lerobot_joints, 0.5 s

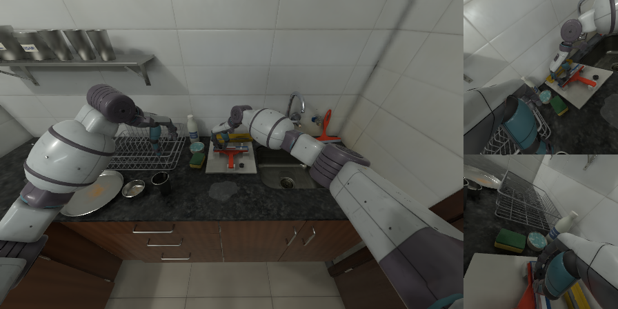R joints 87 16 -71 59 80 -55 -24, 889 62 77, 0 0 -100, 51 86 0, 23, tips 21 36 153, 34 79 154, 9 79 154. L joints 56 45 -20 117 50 -92 21, 688 273 244, 0 0 -100, -97 26 0, 86, tips 21 -5 153, 30 -111 155, 6 -112 154. Torso joints 508. Base. Head 0 42. Camera 180 0 645, 74 0 -67, 0 -100 0
{"right_j1.pos": 87.5, "right_j2.pos": 15.7, "right_j3.pos": -71.1, "right_j4.pos": 59.1, "right_j5.pos": 80.0, "right_j6.pos": -55.1, "right_j7.pos": -24.1, "right_grip.pos": 19, "right_thumb_x.pos": 21.3, "right_thumb_y.pos": 36.2, "right_thumb_z.pos": 153.1, "right_index_x.pos": 33.8, "right_index_y.pos": 79.3, "right_index_z.pos": 154.4, "right_middle_x.pos": 9.0, "right_middle_y.pos": 79.5, "right_middle_z.pos": 154.1, "left_j1.pos": 56.4, "left_j2.pos": 44.9, "left_j3.pos": -20.5, "left_j4.pos": 116.6, "left_j5.pos": 49.7, "left_j6.pos": -91.9, "left_j7.pos": 21.1, "left_grip.pos": 72, "left_thumb_x.pos": 20.9, "left_thumb_y.pos": -4.9, "left_thumb_z.pos": 153.1, "left_index_x.pos": 30.1, "left_index_y.pos": -111.0, "left_index_z.pos": 154.8, "left_middle_x.pos": 5.8, "left_middle_y.pos": -111.5, "left_middle_z.pos": 154.5, "t1.pos": 508.0, "forward.pos": 0.0, "left.pos": 0.0, "turn_left.pos": 0.0, "pan.pos": -0.1, "tilt.pos": 42.1}

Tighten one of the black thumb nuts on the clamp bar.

{"right_j1.pos": 87.4, "right_j2.pos": 15.6, "right_j3.pos": -71.0, "right_j4.pos": 58.9, "right_j5.pos": 80.2, "right_j6.pos": -55.2, "right_j7.pos": -24.3, "right_grip.pos": 3, "right_thumb_x.pos": 22.2, "right_thumb_y.pos": 49.2, "right_thumb_z.pos": 149.1, "right_index_x.pos": 32.2, "right_index_y.pos": 72.9, "right_index_z.pos": 152.4, "right_middle_x.pos": 9.0, "right_middle_y.pos": 74.5, "right_middle_z.pos": 152.3, "left_j1.pos": 56.4, "left_j2.pos": 44.9, "left_j3.pos": -20.5, "left_j4.pos": 116.6, "left_j5.pos": 49.7, "left_j6.pos": -91.8, "left_j7.pos": 21.1, "left_grip.pos": 73, "left_thumb_x.pos": 21.0, "left_thumb_y.pos": -4.5, "left_thumb_z.pos": 153.1, "left_index_x.pos": 30.0, "left_index_y.pos": -111.3, "left_index_z.pos": 154.8, "left_middle_x.pos": 5.9, "left_middle_y.pos": -111.8, "left_middle_z.pos": 154.5, "t1.pos": 508.0, "forward.pos": 0.0, "left.pos": 0.0, "turn_left.pos": 0.0, "pan.pos": -0.1, "tilt.pos": 42.1}
